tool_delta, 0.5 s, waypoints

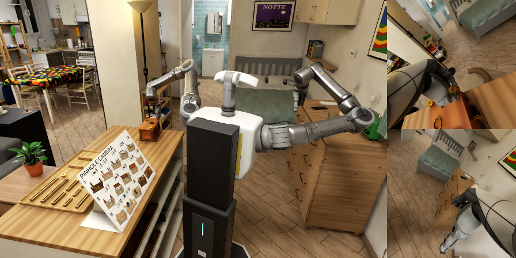R 610 481 1350, 0 100 0, 49 0 87, 104, tips 9 -10 133, 25 112 135, 7 113 135, -11 113 131. L -268 692 1695, 0 100 -1, -3 -1 -100, 16, tips 16 -35 134, 26 -67 135, 7 -67 135, -11 -46 60. Base. Camera 808, 0 42 91, 100 0 0

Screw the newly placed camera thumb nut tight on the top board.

R501500500500500500500 L496500500501501591485t501489497i499507498m500506498r500501501 B500500500
